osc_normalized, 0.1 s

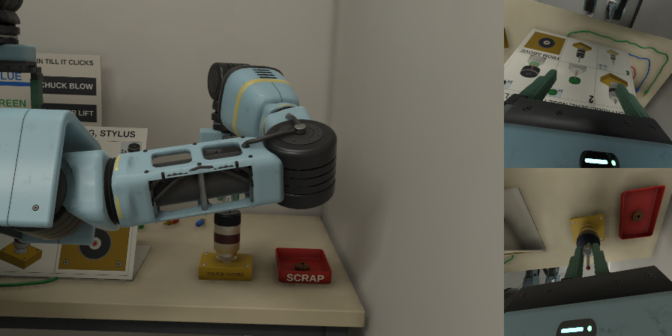R 385 -472 1057, 0 0 -100, 11 -99 0, 19. L 360 -65 1196, 0 0 -100, 0 100 0, 110. Base. Camera -581 -514 1289, 98 0 -18, 0 -100 4

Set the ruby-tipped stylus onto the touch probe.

[0.000, 0.000, 0.000, 0.000, 0.000, 0.000, 1.00, 0.000, 0.000, 0.000, 0.000, 0.000, 0.000, -1.00, 0.000, 0.000, 0.000]
